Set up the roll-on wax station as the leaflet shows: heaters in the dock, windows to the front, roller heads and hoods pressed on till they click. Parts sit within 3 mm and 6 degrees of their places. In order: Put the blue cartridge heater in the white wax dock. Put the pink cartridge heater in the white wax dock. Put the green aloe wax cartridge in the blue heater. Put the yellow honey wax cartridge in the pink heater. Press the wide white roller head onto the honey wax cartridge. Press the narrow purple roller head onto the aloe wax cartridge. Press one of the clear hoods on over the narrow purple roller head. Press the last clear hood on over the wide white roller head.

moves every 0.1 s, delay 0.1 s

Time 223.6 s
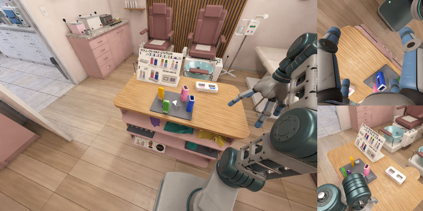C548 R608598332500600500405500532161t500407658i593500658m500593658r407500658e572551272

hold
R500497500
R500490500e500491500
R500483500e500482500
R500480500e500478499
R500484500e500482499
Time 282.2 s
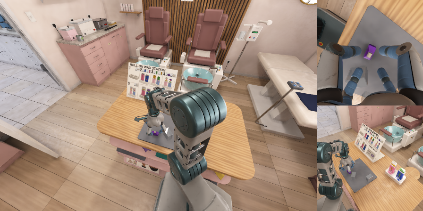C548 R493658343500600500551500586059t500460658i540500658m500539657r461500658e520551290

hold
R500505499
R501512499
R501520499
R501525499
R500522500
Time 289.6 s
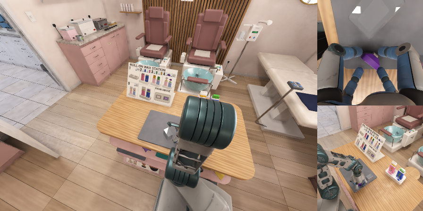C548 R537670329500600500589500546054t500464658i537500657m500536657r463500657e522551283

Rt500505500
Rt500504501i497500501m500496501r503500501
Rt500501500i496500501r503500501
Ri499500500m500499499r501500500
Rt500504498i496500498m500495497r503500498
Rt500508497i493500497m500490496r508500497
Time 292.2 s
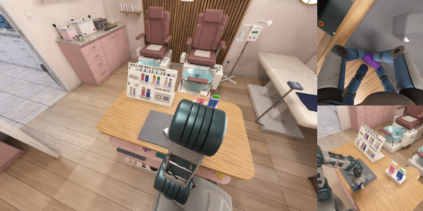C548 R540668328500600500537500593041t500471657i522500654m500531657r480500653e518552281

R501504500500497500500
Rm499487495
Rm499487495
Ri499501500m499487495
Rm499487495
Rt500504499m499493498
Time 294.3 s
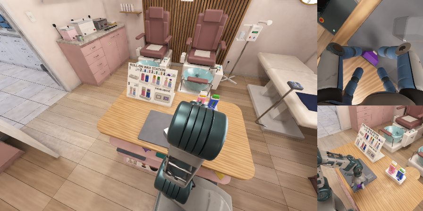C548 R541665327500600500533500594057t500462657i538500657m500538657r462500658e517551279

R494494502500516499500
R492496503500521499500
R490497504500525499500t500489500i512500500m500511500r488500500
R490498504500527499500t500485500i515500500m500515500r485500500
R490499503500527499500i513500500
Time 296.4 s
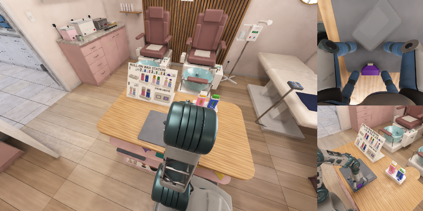C548 R533669330503600498590498544087t500447657i553500657m500553657r447500658e515553282

hold
Rt500506500i494500500m500494500r506500500
Rt500512500i488500500m500488500r512500500
Rt500512500i488500500m500488500r512500500
Rt500502499i496500499m500496499r505500499
Rt500500499i497500499m500496499r504500499
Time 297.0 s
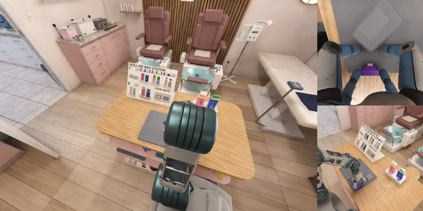C548 R533669330503600498590498544068t500457657i543500657m500544657r456500658e515553282

hold
Rt500501500
hold
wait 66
R500498500
R500496500501500501500
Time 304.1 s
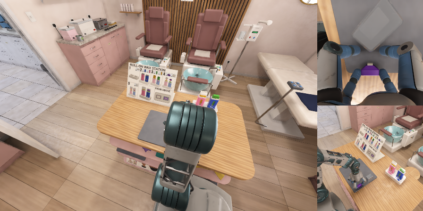C548 R533669330503600498590498544067t500458656i541500657m500544657r456500657e515553282

R501495500502500504500
R502495500502500507500
R502494499503500510500
R502494499504500513500
R503494499505500516500
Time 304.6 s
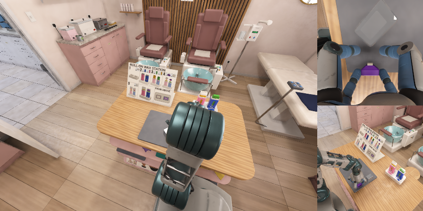C548 R533666330492600503589506545067t500458656i541500657m500544657r456500657e517552280

R505494499506500519500
R505494499507500522500
R506494498507500523500e536507514
R506495498507500524500
R506496497508500525500
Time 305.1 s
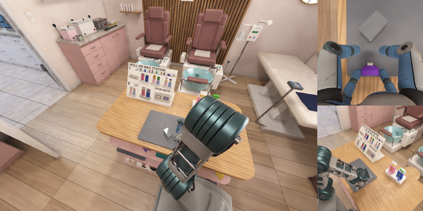C548 R534663329457589514582532547067t500458656i541500657m500544657r456500657e529553283

R508498498508500526500
R508498498508500526500
R507499498508500525500
R507500498508500523500
R507502498507500521500
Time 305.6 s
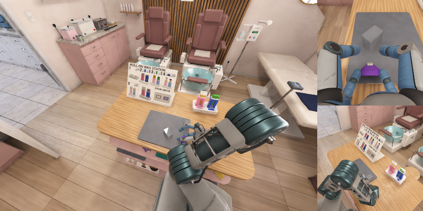C548 R537661329423558526561557554067t500458656i541500657m500544657r456500657e560562290

R506503498506500519500
R504503498505500517500
R504503498504500514500
R503503499503500510500
R502504500502501507500
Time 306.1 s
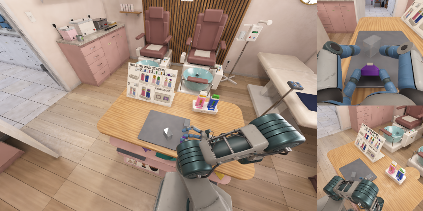C548 R539661328409529530542568561067t500458656i541500657m500544657r456500657e586579291

R500505500
R500505500500500501500
R501503499
R502502499
R502502499
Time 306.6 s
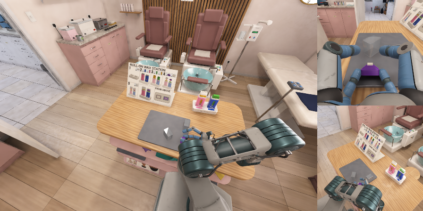C548 R540663328408524531539569561067t500458656i541500657m500544657r456500657e592585290

R502502500
hold
hold
hold
hold
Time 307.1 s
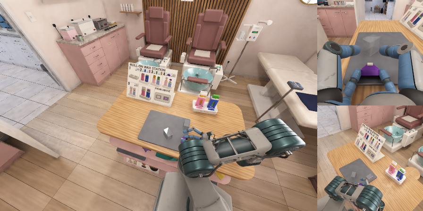C548 R540664328408524531539569561067t500458656i541500657m500544657r456500657e592585290

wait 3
R500501499
R501502499
hold
R502502500
hold
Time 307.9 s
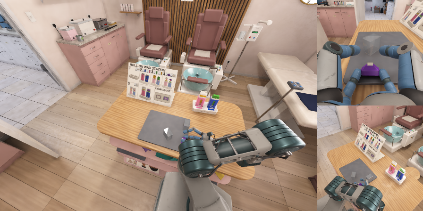C548 R540664327408524531539569561067t500458656i541500657m500544657r457500657e593586290

hold
hold
hold
hold
hold
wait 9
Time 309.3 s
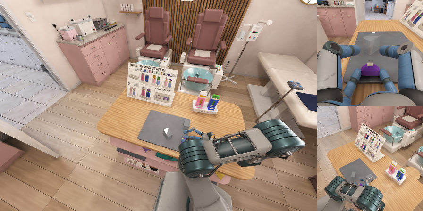C548 R541665327408524531539569561067t500458656i541500657m500543657r457500657e593586290

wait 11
R500499500
Rt500498501i502500501m500499500r501500500
R500498500t500495501i506500501m500504500r496500500
R500497500t500493501i509500501m500506500r494500500
R500493500t500494500m500506500r494500500
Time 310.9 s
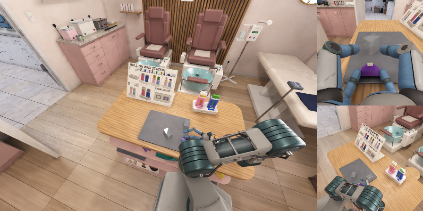C548 R541664327408524531539569561072t500454657i544500657m500546657r454500658e593586290

R500489500
R500487499499500497500
R500488500498500494500
R499489500497500491500
R499490500496500488500
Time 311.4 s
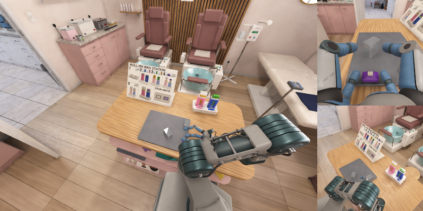C548 R541658327410531530543568560082t500450657i550500658m500550657r450500657e588579290

R500491500495500485500
R500492500495500482500
R499494500495499479500
R498495500496497477500
R498497501499494475500
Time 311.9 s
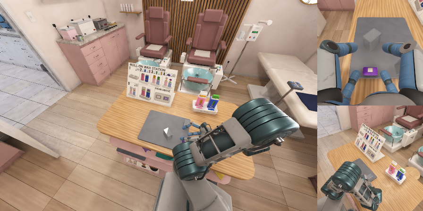C548 R541655327425561525563555555082t500450657i550500658m500550657r450500657e564561289

R499499501501490473500
R499500500502486472500
R498500500502483472500t500506500i494500500m500494500r506500500
R498501501502481473500t500512500i488500500m500488500r512500500
R499502501501480474500t500511500
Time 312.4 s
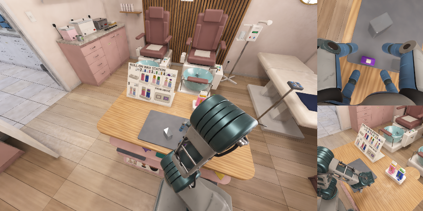C548 R541656327459590514567520571076t500453657i547500658m500548657r452500658e532552283

R499503501499479477500t500503499i494500499m500495499r506500499
R498503501498479479500t500502500i497500500m500497500r503500500
R499504501497481482500t500503500i496500499m500496499r504500499
R499503500497484486500t500502500i499500500m500498500r501500500
R499503500497488490500t500502499i496500499m500497499r504500499
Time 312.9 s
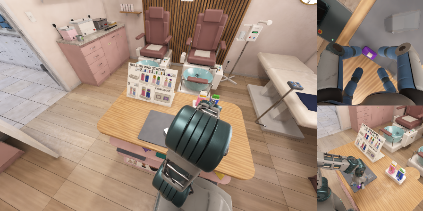C548 R542658327492600503541501591057t500462657i537500657m500538657r462500657e517551275

R499502500498492493500t500500501i501500501m500500501r500500501
Rt500500501
Rm500501501
Ri501500500r499500500
hold
R500501500
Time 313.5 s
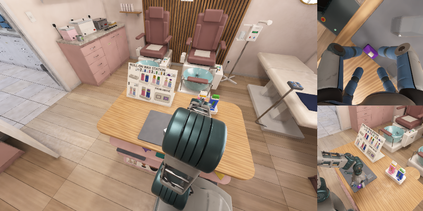C548 R541658327500600500532500595056t500463658i538500658m500538657r462500658e515551274

R499506500
R499513500500501500500
R499521500
R499526500e507506516
R500523500e506506514
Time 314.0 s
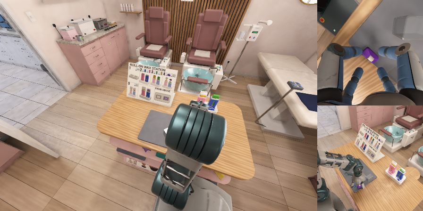C548 R541665327500600500533500595056t500463658i538500658m500538657r462500657e516552278

R500516500e504505509
R500508500e502502505
Re500501502
hold
hold
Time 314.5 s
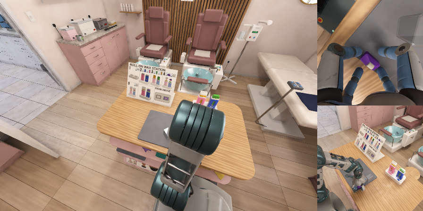C548 R541671327500600500533500594056t500463658i538500658m500538657r462500657e519554282

Rt500512500i488500500m500488500r512500500
hold
Rt500513500i487500500m500488500r512500500
Rt500500499i487500500m500500499r513500500
Rt500504498i493500499m500495498r507500499
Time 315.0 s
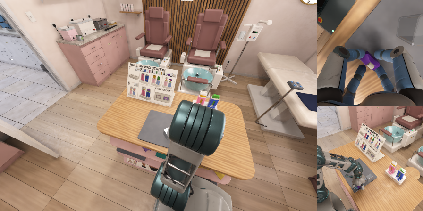C548 R541671327500600500533500595042t500471659i525500658m500532659r474500658e519554282

Rt500510496i493500496m500485494r507500496
Rt500516493i487500491m500476490r512500491
Rt500520491i481500488m500470486r518500488
Rt500519492i483500490r517500491
R501497500r516500492
